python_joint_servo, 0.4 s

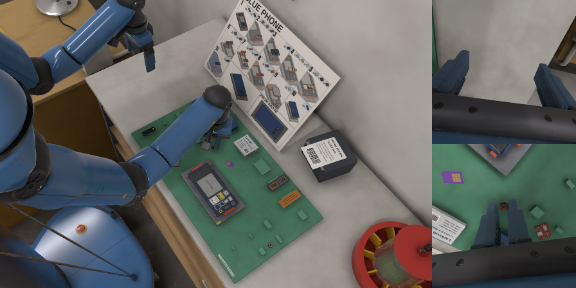R joints -11 19 76 0 -95 -35, 544 -122 33, 0 0 -100, -73 69 0, 16. L joints 0 16 99 0 -114 0, 520 215 132, 1 0 -100, 0 100 0, 94. Torso joints 780. Base. Camera 125 -563 1069, 35 36 -86, 78 -63 6
right.servo_j([-0.199, 0.336, 1.326, -0.002, -1.664, -0.614])
right.gripper.move(0.016)
left.servo_j([-0.001, 0.273, 1.734, -0.003, -1.993, 0.000])
left.gripper.move(0.094)
torso.move(0.780)
base.move(0.000, 0.000, 0.000)

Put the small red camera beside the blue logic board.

right.servo_j([-0.200, 0.338, 1.289, -0.002, -1.628, -0.626])
